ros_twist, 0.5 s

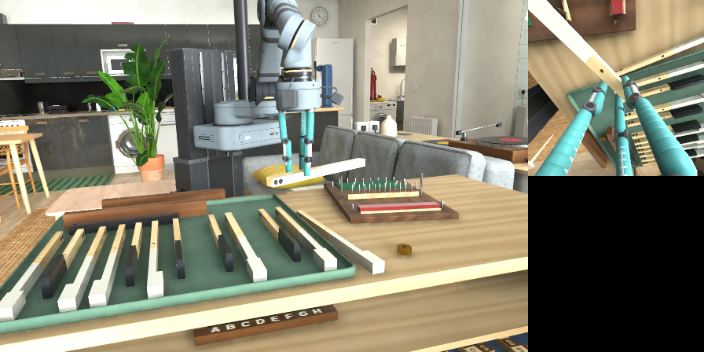R 552 -220 122, 1 0 -100, 99 -11 1, 34. Base. Camera 1138 -908 303, -70 68 -21, 70 71 -4

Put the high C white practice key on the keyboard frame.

twist: {linear: {x: 0.033, y: 0.086, z: 0.014}, angular: {x: 0.00, y: 0.00, z: 0.71}}
gripper: {position: 0.026}
cmd_vel: {linear: {x: 0.000, y: 0.000}, angular: {z: 0.000}}
